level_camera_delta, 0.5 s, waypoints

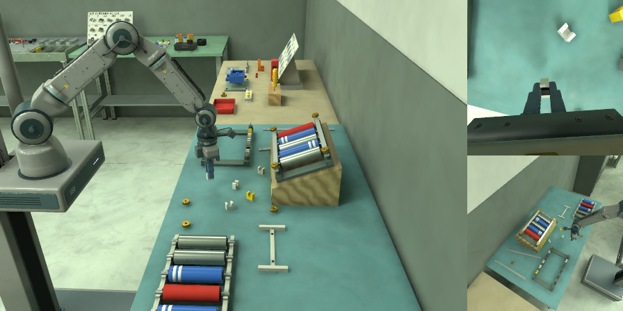R -106 729 1281, 0 100 0, 34 0 -94, 13. Base. Camera 1637, -1 46 89, 100 3 0

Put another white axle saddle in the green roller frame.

R491459589500458501494 B500500500
